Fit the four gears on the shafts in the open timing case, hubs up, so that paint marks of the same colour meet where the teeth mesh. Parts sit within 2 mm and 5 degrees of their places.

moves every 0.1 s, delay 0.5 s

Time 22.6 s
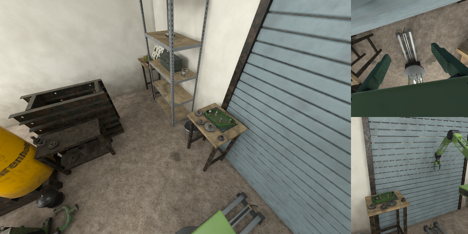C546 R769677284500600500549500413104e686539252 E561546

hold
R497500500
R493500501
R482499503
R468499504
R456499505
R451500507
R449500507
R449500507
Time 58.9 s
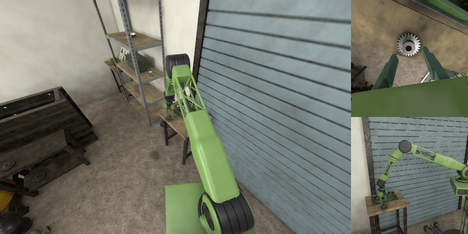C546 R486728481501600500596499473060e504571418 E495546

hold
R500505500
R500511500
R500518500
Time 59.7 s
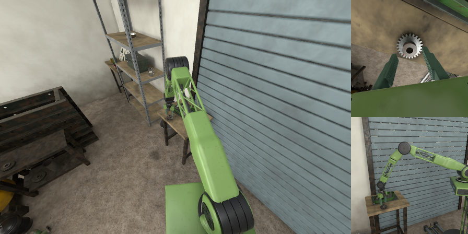C546 R486733481500600500597500474060e504574419 E495546

hold
R500500500500500500460
R500500500500500500460
R500500500500500500460
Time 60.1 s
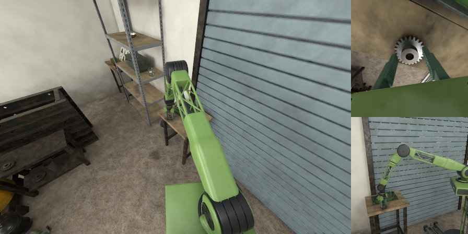C546 R486741481500600500597500474060e503580421 E495546

R500500500500500500460
R500499500500500500490
R500499500500500500490
R500499500500500500490
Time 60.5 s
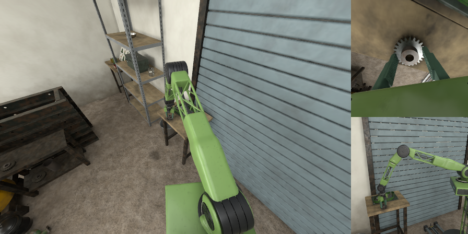C546 R486742481500600500597500474058e503581421 E495546

hold
hold
hold
hold
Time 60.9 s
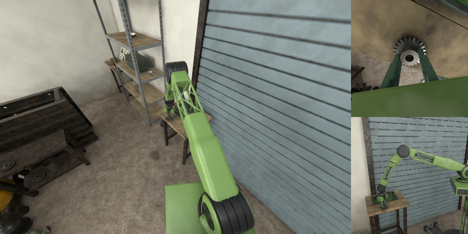C546 R486742481500600500597500474039e503581421 E495546

hold
R500498500
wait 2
R500494500
R501488500
R506474501500501500500
R515462502500502500500
R530459505500504500500
R543466506500505500500
R552480508500506500500
R555489509500507500500
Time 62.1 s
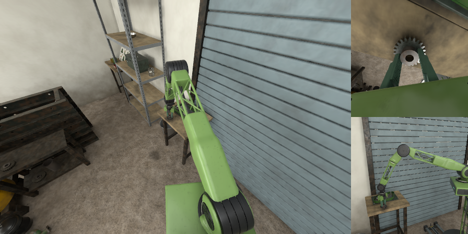C546 R486739481500600500597500474039e503580421 E495546

R555496509500508500500
R555498508500508500500
R556499508500507500500
R556499508500507500500
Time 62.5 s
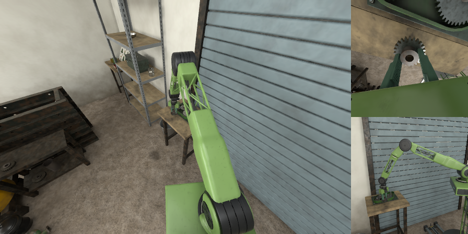C546 R501724483500600500595500468039e513567418 E495546

R556499508500507500500
R555498508500507499500
R551497508500507499500
R544498507500506500500
